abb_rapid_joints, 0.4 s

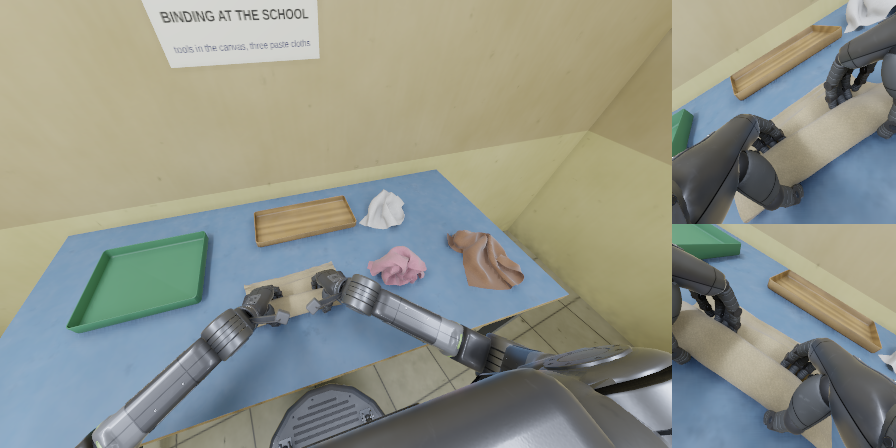R joints 10 28 -45 115 8 -63 50, 381 -64 19, 3 24 -97, 99 14 6, 60, tips 15 9 125, 21 86 126, 4 81 125, -13 84 122, -26 83 111. L joints 16 33 -53 115 6 -62 59, 379 62 18, 3 -24 -97, -99 14 -7, 56, tips 15 -11 124, 21 -84 126, 4 -81 125, -12 -81 122, -27 -83 111. Torso joints 370. Base. Camera 69 -22 663, 66 -19 -73, -27 -96 0
T_ROB_R: MoveAbsJ [10.3,28.2,-44.7,114.6,7.5,-62.5,50.0], vmax, fine, tool0;
T_ROB_R: g_MoveTo 59.7;
T_ROB_R: Set_thumb [14.9,8.5,124.6];
T_ROB_R: Set_index [20.7,85.6,125.7];
T_ROB_R: Set_middle [3.8,80.8,125.2];
T_ROB_R: Set_ring [-12.7,83.6,121.8];
T_ROB_R: Set_little [-26.5,82.7,110.9];
T_ROB_L: MoveAbsJ [16.1,32.6,-53.5,114.8,6.4,-61.5,59.2], vmax, fine, tool0;
T_ROB_L: g_MoveTo 56.2;
T_ROB_L: Set_thumb [14.9,-11.1,124.3];
T_ROB_L: Set_index [21.0,-83.8,125.6];
T_ROB_L: Set_middle [4.0,-80.8,125.2];
T_ROB_L: Set_ring [-12.2,-81.2,121.7];
T_ROB_L: Set_little [-26.7,-82.6,110.9];
Set_torso [370.4];
Set_base [0.0,0.0,0.0];

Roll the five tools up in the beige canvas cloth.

T_ROB_R: g_MoveTo 47.5;
T_ROB_R: Set_thumb [14.9,14.6,124.6];
T_ROB_R: Set_index [20.6,78.9,125.7];
T_ROB_R: Set_middle [3.8,72.9,125.2];
T_ROB_R: Set_ring [-12.7,75.5,121.8];
T_ROB_R: Set_little [-27.6,90.5,108.9];
T_ROB_L: g_MoveTo 43.5;
T_ROB_L: Set_thumb [14.9,-17.4,124.3];
T_ROB_L: Set_index [21.0,-76.4,125.6];
T_ROB_L: Set_middle [4.0,-73.2,125.2];
T_ROB_L: Set_ring [-12.2,-73.2,121.7];
T_ROB_L: Set_little [-27.7,-90.6,108.9];
